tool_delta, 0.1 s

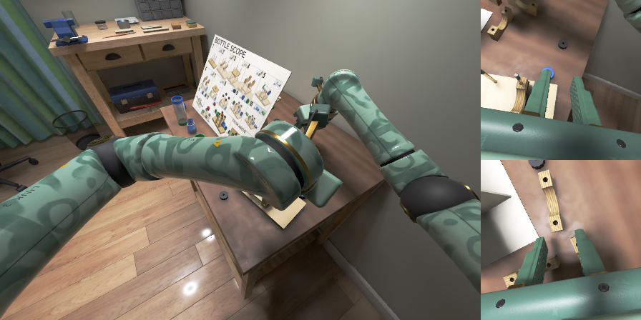R 210 393 503, -14 90 42, 95 0 31, 36. L 146 294 224, 52 71 47, 66 1 -75, 26. Base. Head 3 48. Camera 1218, 0 74 67, 100 0 0

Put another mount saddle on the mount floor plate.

R501498501500501499500 L500500500500500500500 B500500500
